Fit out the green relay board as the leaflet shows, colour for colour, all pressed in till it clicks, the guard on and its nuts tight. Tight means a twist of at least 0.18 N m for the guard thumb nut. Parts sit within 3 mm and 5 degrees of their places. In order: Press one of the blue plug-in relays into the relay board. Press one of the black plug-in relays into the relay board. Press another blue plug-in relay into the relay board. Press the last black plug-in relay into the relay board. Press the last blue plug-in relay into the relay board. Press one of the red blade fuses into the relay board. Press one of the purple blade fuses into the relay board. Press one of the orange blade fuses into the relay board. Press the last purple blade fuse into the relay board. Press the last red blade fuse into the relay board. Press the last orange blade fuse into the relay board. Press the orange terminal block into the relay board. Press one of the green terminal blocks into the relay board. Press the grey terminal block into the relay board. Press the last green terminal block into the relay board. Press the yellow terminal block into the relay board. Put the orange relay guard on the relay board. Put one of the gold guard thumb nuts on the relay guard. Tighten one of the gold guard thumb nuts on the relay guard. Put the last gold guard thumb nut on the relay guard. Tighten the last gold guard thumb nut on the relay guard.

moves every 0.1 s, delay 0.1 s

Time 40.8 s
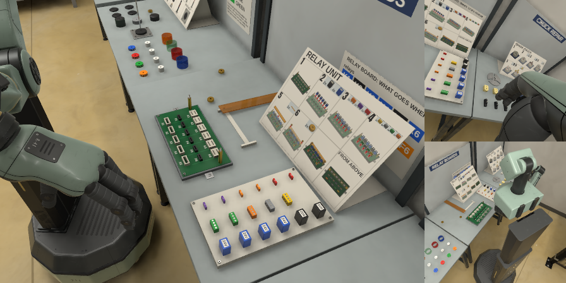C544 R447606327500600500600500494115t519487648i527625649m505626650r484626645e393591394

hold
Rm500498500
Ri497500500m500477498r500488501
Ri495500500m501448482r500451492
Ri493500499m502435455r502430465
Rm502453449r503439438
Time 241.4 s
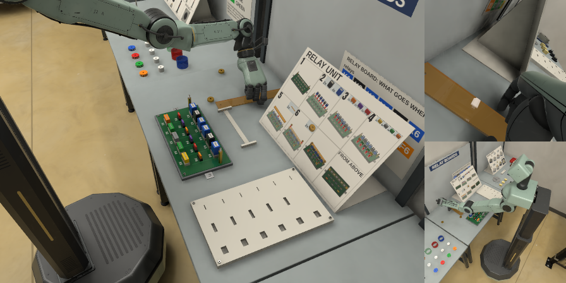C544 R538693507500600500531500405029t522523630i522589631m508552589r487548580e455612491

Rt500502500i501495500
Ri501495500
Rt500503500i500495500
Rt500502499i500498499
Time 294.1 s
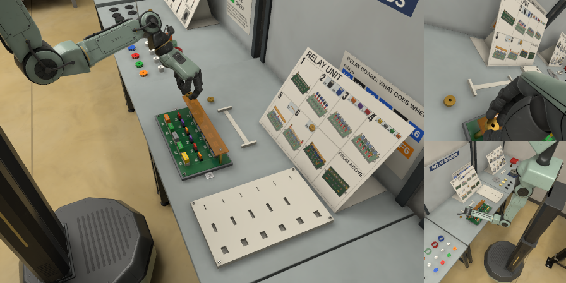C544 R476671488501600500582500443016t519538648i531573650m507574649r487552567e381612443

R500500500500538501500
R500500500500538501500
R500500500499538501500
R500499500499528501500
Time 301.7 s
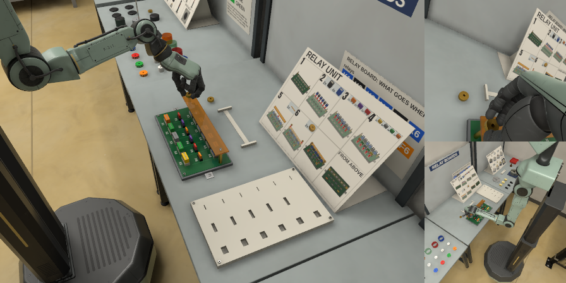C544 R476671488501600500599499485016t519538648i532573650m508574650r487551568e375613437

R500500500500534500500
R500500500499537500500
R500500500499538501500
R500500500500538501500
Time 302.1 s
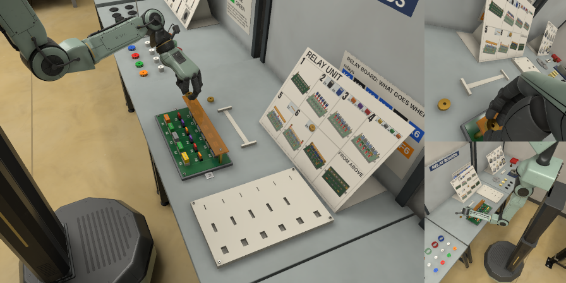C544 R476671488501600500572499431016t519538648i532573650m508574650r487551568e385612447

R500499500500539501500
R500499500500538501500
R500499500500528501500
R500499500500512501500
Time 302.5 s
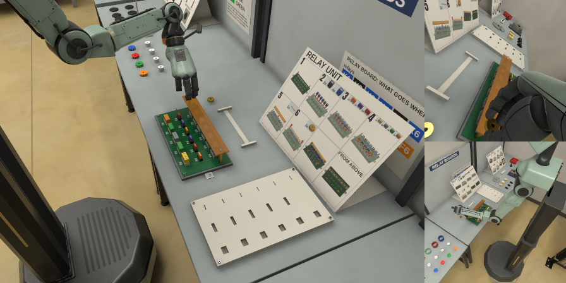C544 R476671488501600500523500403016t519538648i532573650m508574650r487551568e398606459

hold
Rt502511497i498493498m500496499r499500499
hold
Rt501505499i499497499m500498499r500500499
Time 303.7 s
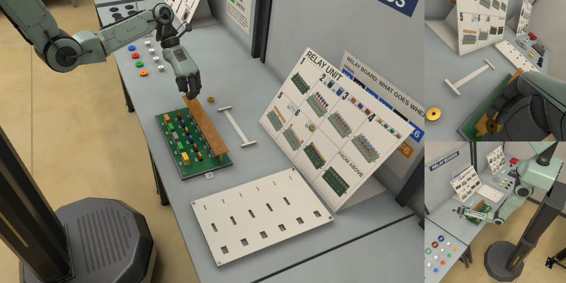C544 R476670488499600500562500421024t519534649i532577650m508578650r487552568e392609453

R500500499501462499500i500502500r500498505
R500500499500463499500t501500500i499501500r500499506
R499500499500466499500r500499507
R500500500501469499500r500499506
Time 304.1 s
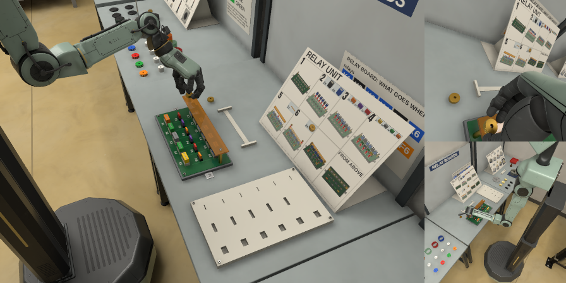C544 R476670488499600499595500467028t519533649i531580650m508580650r487550573e380612442

R500500500501471499500r500499505
R500500500501473500500
R500501499501474500500
R501500499501475500500
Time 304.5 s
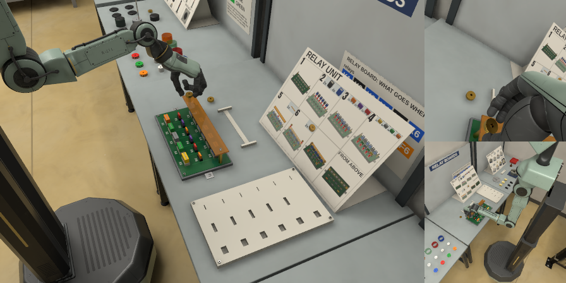C544 R475670488500600499599501511028t520533649i531580650m508580650r487549579e373613436

R500500500501476500500
R500500500501476500500
R500500499501476500500
R501500499500476500500
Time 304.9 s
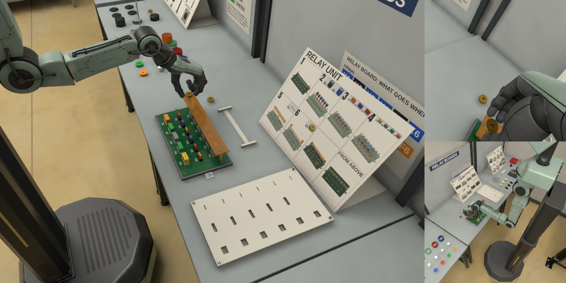C544 R475670488500600500590500543028t520533649i531580650m508580650r487549579e372613435

R501500500500475500500
R501500500500474500500
R500500499500472500500
R500500500500471500500
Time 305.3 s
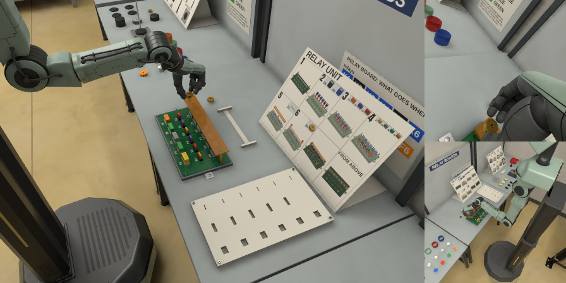C544 R476670488500600500563500578028t520533649i531580650m508580650r487549579e377613437

R500500500500468501500
R501500499500466501500
R501500499500464501500
R501500500500462501500
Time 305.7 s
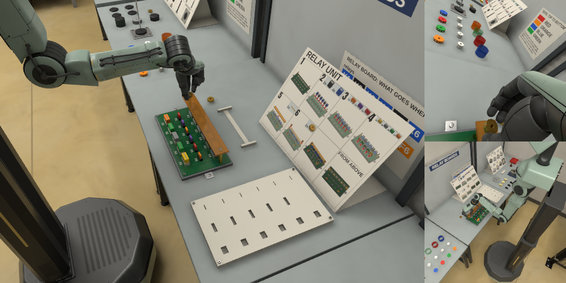C544 R476670487501600500518500598028t520533649i531580650m508580650r487549579e389611439

R501500500499462501500
R501500500499462501500
R500500500499462501500
R500500500499462501500
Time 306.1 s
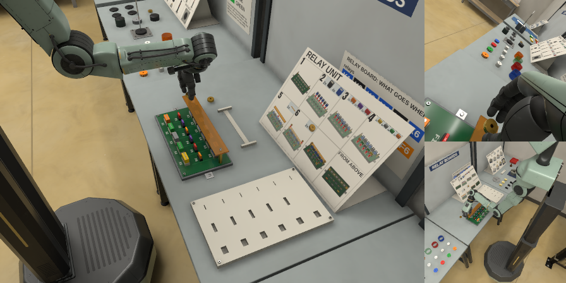C544 R476670487501600501467500594028t520533649i531580650m508580650r487549579e407606442

R500500500499462501500
R500499501499466501500
R500499501499481500500
hold
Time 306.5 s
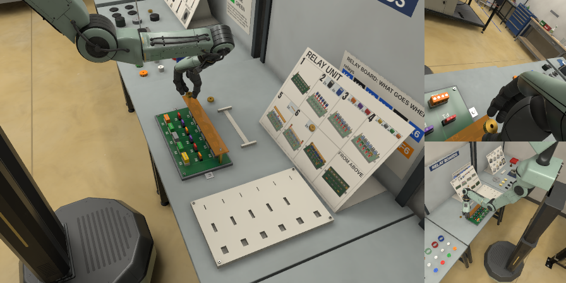C544 R476670488500600501422500562028t520533649i531580650m508580650r487549579e422599449

hold
hold
R500502499t500503500i500497500m500497500
R500503500500501501500t500505500i500494500m500495500
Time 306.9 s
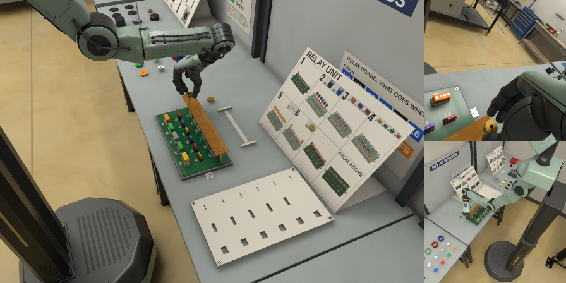C544 R476670488501600500419500558028t520533649i531580650m508580650r487549579e423598450

R500502500500502500500i500494500m500495500
R500500500500505500500t499500500i500494500m500495500
R500500500500518500500t500499500i500499500m500495500
R500500499500532500500t500506499i499496499m500498499
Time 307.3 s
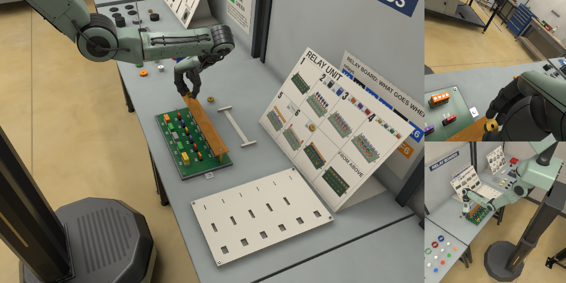C544 R476670488500600500421500562020t520535649i531574651m508575650r487549579e422598449

R500500499500538500500t501512497i499494498m500496498r500500497
R500500499500539500500t501517495i499492497m499494496
R499500500500539499500t502514496i499492497m499492496r500500496
R499500500500538499500t502514496i498491497m499491496r500500497
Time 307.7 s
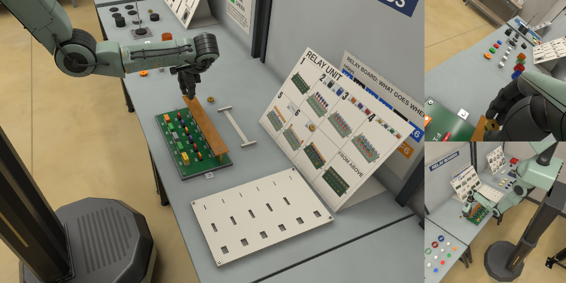C544 R476671487499600500471500596017t519538648i531573650m508575650r487549577e409606443

R499500500501538499500r500500497
R500500500501538499500m500492497r500500497
R500500500500537499500r499500497
R500500500500535499500r499501497
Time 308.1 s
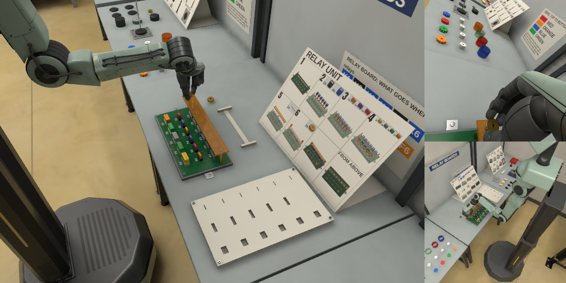C544 R476671488499600500529500596016t519538648i531573650m508574649r487549573e390611439

R499499500500531499500t502515496r500501497
R499499500500529499500
R500500500500528499500r500501497
R500500500500526499500
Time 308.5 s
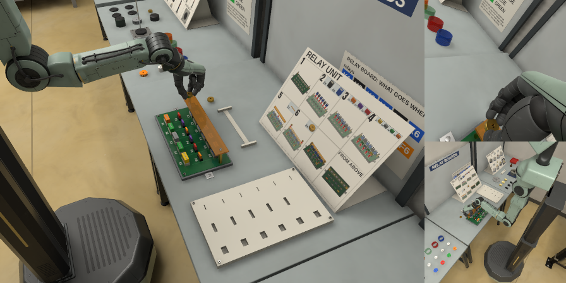C544 R476671488500600500566500575016t519538648i531573650m508574650r487550570e377613437

R500499500500525499500
R500500500500525500500
R500500500500525500500
R499499500500525500500
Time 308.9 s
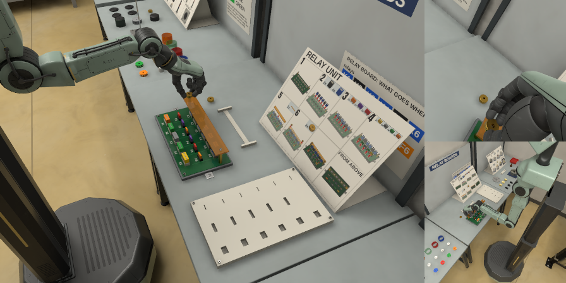C544 R476671488500600500590500543016t519538648i531573650m508574650r486551568e372613435

R499500500500524500500
R500500500499525500500
R500499500499527500500
R500500500500528500500
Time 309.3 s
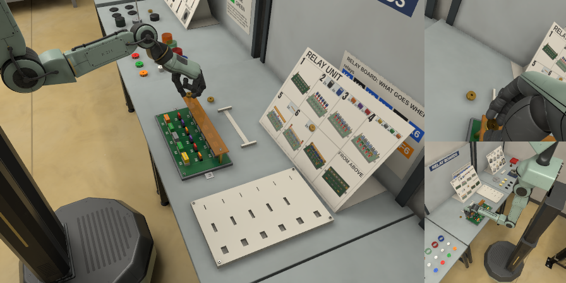C544 R476671488500600500600500501016t519538648i531573650m508574650r486551568e373613436

R500500500500530500500
R499499500500532500500
R500500500500534501500
R500500500500537501500
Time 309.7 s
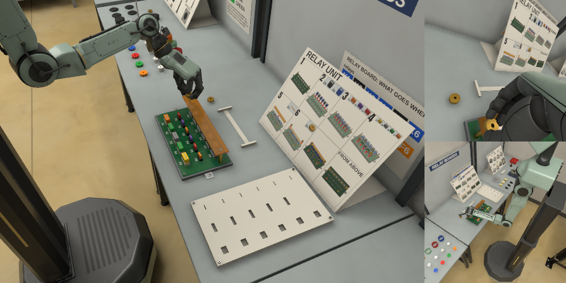C544 R476671488501600501589500455016t519538648i531573650m508574650r486551568e379613441

R500499500499538501500
R500500501499538501500
R500500501500538501500
R500499500500538501500
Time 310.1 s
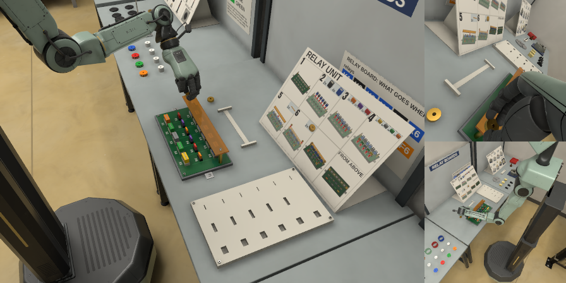C544 R476671488501600500555500417016t519538649i531573650m508574650r486551568e391609453

R500499500500528501500
R500499500499512501500
hold
Rt501510497i499493498m500495498r500501500
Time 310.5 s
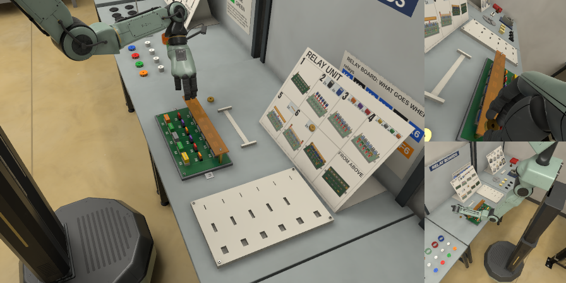C544 R476671488500600500518500402016t519538649i531573650m508574650r486551568e401605461

hold
Rt501505499i499497499m500498499
R499500500500499500500t500501500i499500500m499500500r500499500
R499499500500497500500t500499500i500501500m500501500
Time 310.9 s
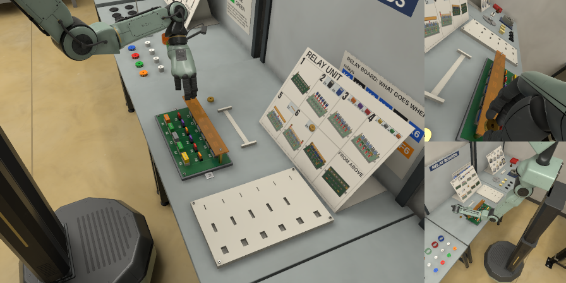C544 R476671488500600500518500402018t519537649i531573650m508574650r486552567e402605461

R499497500500494500500
R500497500501484500500t500499500i500501500m500501500
R500499500501471500500t500499500i500501500m500502500
R499500500500464499500t500496500i500504500m500505500
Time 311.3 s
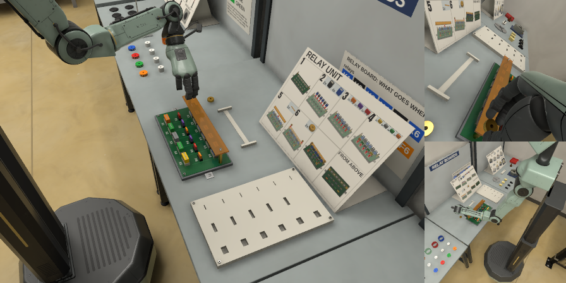C544 R476670488499600500537501407021t519536649i531576650m508576650r486551567e398606459

R499500500500462499500
R499500500500461499500t500498500i500504500m500502500r500499502
R500500499500462499500i500502500r500499506
R500500499501464499500r500500508
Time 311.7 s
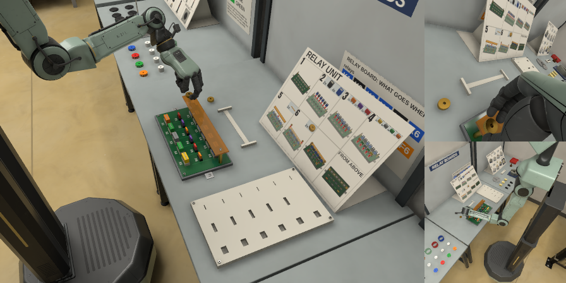C544 R476670488499600499582500443028t519533649i531580650m508580650r486550569e385611447

R500500499501466499500r500499507
R500500500501468499500r500499506
R500500500501471500500r500499504
R500500500501473500500
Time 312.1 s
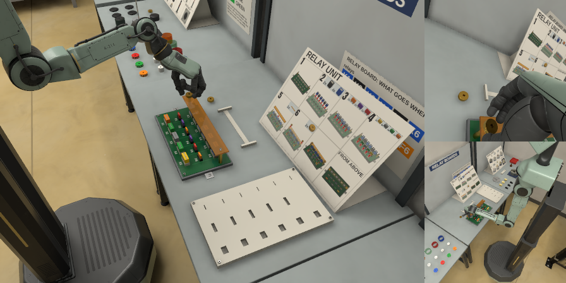C544 R475670488499600500600500490028t519533649i531580650m508579650r486549578e376613438

R500500500501474499500
R500500499501475499500r500500501
R500500499501476500500
R500500499500476500500
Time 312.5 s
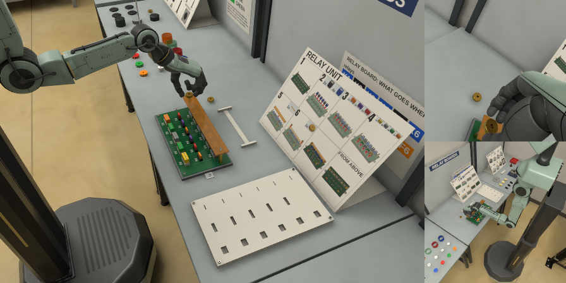C544 R476670488500600500595500530028t519533649i531580650m508579650r486549579e372613435

R501500500500476500500
R501500500500475500500
R500500499500475500500
R500499499501474500500
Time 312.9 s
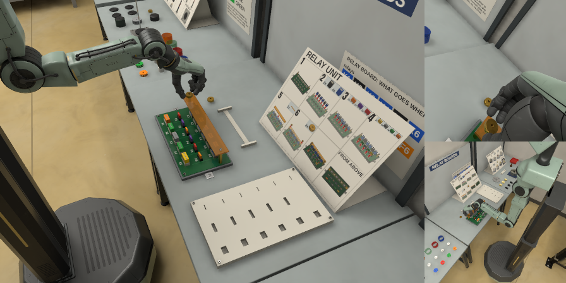C544 R476670488500600499577500563028t519533649i531580650m508579650r486549580e374613436

R500500500500473500500
R501500500500471500500
R501501500500468501500
R501500499500466501500
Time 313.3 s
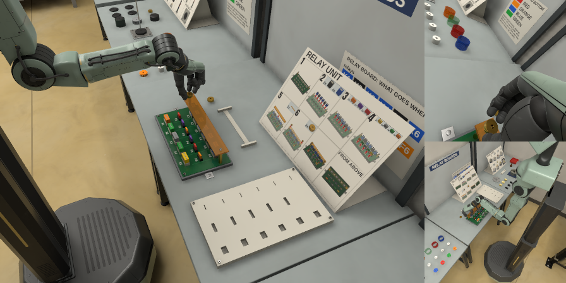C544 R476670488501600500543499590028t519533649i531580650m508579650r486549580e381612437

R501500499500464501500
R501500500499462501500
R501500500499462501500
R500500500499462501500
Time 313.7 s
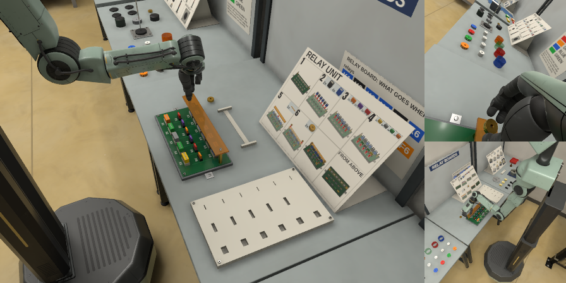C544 R476670487501600500488500599028t519533649i531580650m508579650r486549580e398609440

R500500500499462501500
R500499500499462501500
R501499500499462501500
R500499501499466501500
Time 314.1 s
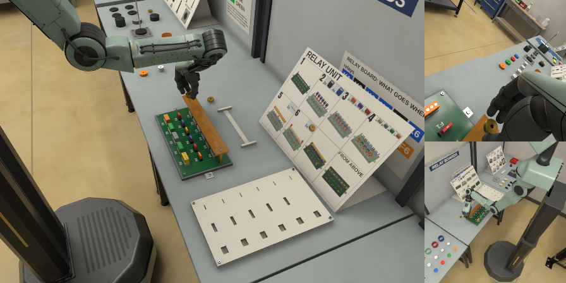C544 R476670487501600501435500576028t519533649i531580650m508579650r486549580e415603445

R500499501499481501500
hold
hold
hold
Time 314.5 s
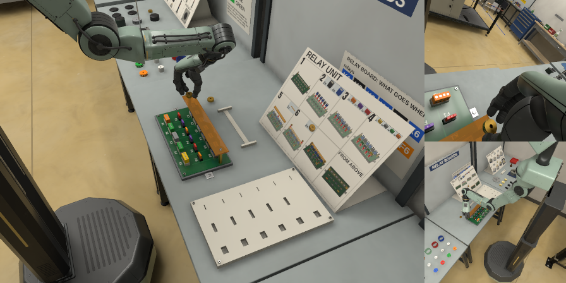C544 R476670488500600500419500558028t519533649i531580650m508579650r486549580e423598450

R500502499t500503500i500496500m500498500
R500503500500501500500t500505500i500493500m500495500
R500502500500502500500t500505500
R500501500500505500500t500505500i499493499m500495500
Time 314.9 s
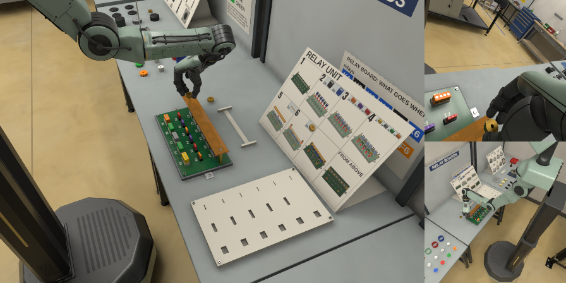C544 R476670488500600500419500559021t519535649i531575651m508576650r486549580e423598450

R500500500500518499500t500499500i499498499m500495500
R500500500500532499500t501506499i499495499m500498499r500500499
R499500499500538500500t501511497i499493498m500496498r500500496
R500500499500539500500t502517495i499491498m500494497
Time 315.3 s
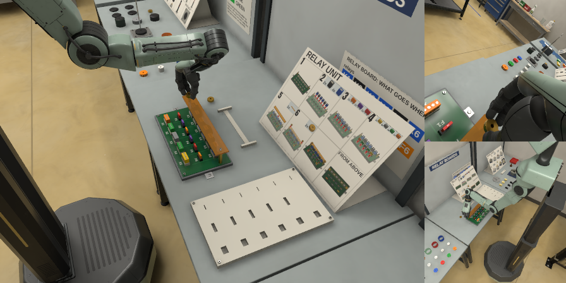C544 R476670488500600500444500583018t519536649i531573650m508574650r486549579e417602446

R500501500500539500500i499492497r500500496
R499500500501539499500t503516495i498490497m499492496r500500497
R499500500501539499500r500500497
R499500500500538499500m499492497r500501497
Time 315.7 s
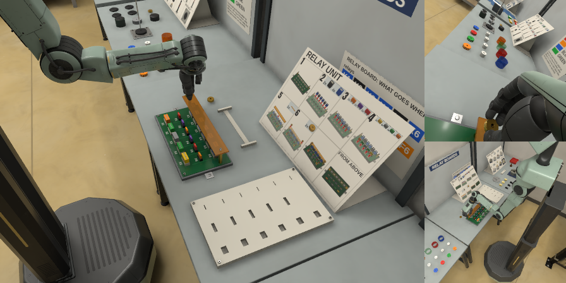C544 R476671487500600500500500600016t518538648i531573650m508574650r486549574e399609441

R499500500500536499500r500501497
R499500500500535499500
R499500500500532499500r500501497
R499500500500529499500
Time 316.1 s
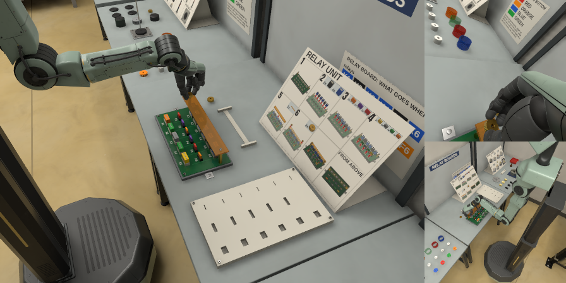C544 R476671488499600500553500585016t518538648i531573650m508574650r486550571e383612438

R500500500500528499500
R500500500500526499500r500501498
R500500500500525499500
R499500500500525500500
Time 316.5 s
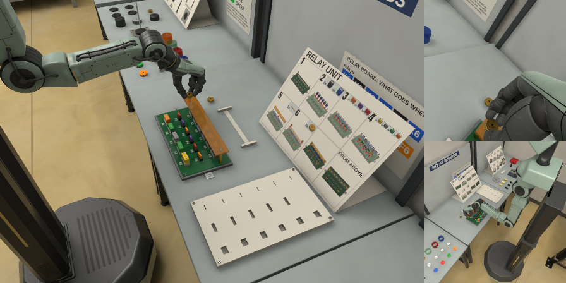C544 R476671488500600500583500556016t519538648i531573650m508574650r486551568e374613436

R500500500500525500500
R500500500500525500500
R499500500499525500500
R499500500499525500500
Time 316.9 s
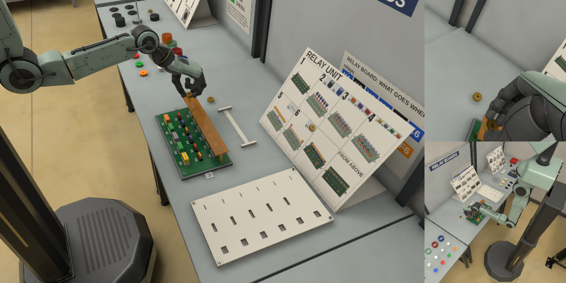C544 R476671488500600501598500520016t519538648i531573650m508574650r486551567e372613435

R500500500500526500500
R500500500500528500500
R499500501500530500500
R500500501500532500500
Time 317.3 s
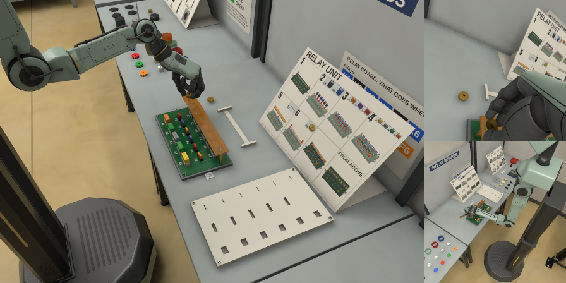C544 R476671488500600501598500479016t519538648i531573651m508574650r486551567e375613437

R500500500499534501500
R500500501499537501500
R500500501500538501500
R500500500500538501500
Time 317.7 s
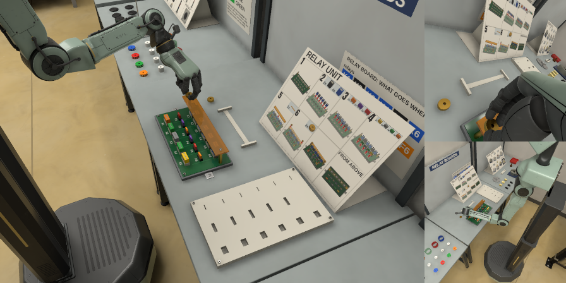C544 R476671488501600500577500436016t519538648i531573650m508574650r486551567e385611447

R500500500500538501500
R500500501500538501500
R500499501500528501500
R500499500499512501500
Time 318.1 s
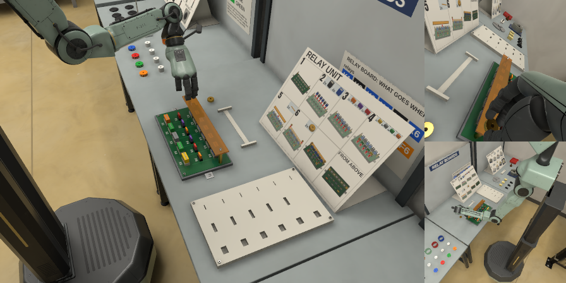C544 R476671488501600500524500403016t519538648i531573650m508574650r486551567e398607459

R500499500500503501500
Rt503511498i498492498m500495498
Rt503510498
R500500500500499500500t501505499i499496499m500497499
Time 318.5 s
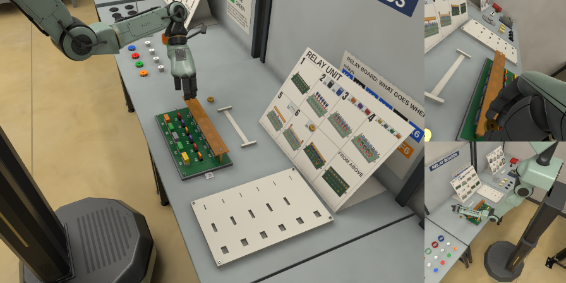C544 R476670488500600500518500402016t519538649i531573651m508574650r486551567e402605461

Rt499500500i500500499m499500500
R499499500500497500500i500501500m500501500
R499498500500494500500t500500499m500501500
R499497500500487500500t500500499i500501500m500501500
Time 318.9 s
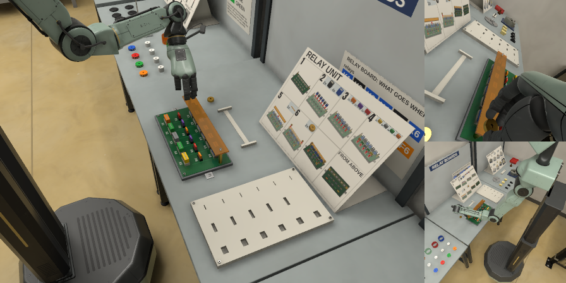C544 R476670488500600500521500402019t519536649i531575651m507575650r486551567e401605461

R499499500500478500500t500499499m500502499
R499500500500473500500t500495500i500505499m500505500r500499501
R499500500500472500500i500506499r500498506
R500500500500475500500t500498500m501503500r500497508
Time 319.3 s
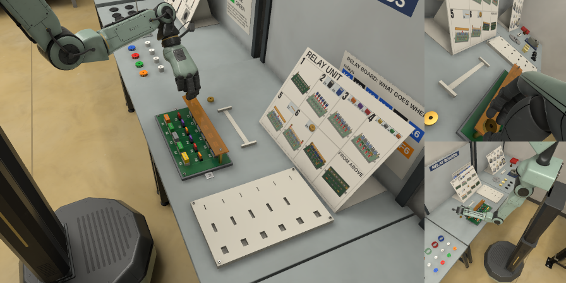C544 R476670488500600500553500415025t519534648i531578650m507578650r486551568e394609455

R500501500500481499500i500501500r500498508
R500502500500485499500t501500500r500499506
R500502500501486499500r500500504
R500501500501490500500
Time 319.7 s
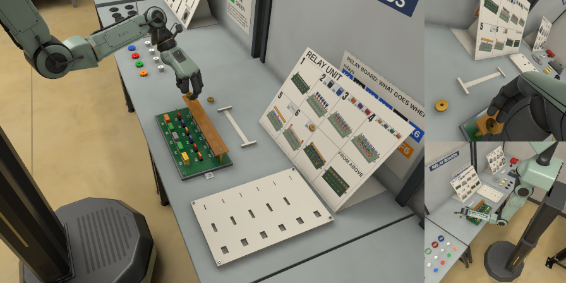C544 R476670488500600500575500434028t519533648i531580650m508580650r486548578e386611448

R499501499500496500500
Rr500500501
hold
Rt500499500i500499500
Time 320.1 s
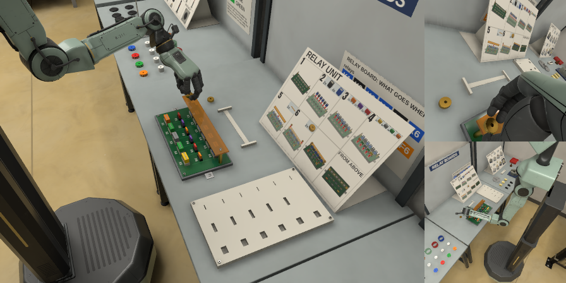C544 R475670488500600500579500439028t520532648i531580650m508580650r486548579e384612446

Rt500502500i500496500m500497500
Rt500504500i500495500m500495500
R500501500i500495500
Rt500503500i500494500m500495500
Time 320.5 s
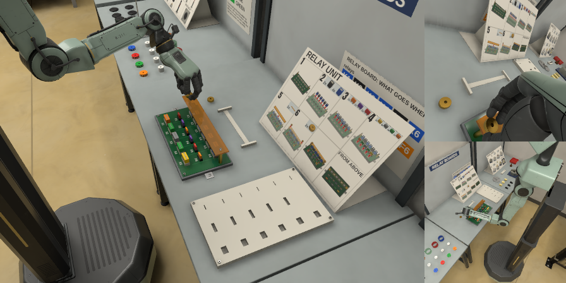C544 R475671488500600500579500439023t520535648i531577650m508576650r486548580e384612446

R500500500t500503500i499500499m500500501
Ri499500499m500501500
Rt500506498i499494498m500496498r500500499
Rt501517495i498487497m499490496r500500497
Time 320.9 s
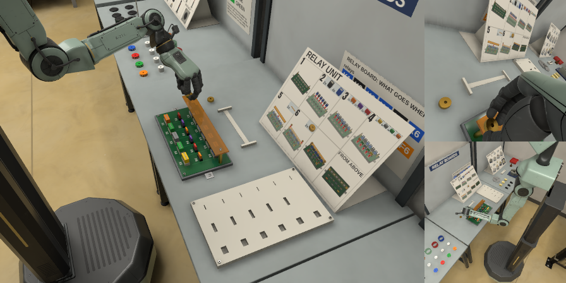C544 R476671488500600500579500439020t520537648i531576650m508576650r486548580e384612446

Rt503528489i498482494m499484493r500500496
Rt503529489i497482494
R499500500500504500500t503529489i497482494m499486494r500500496
R500500500500511500500
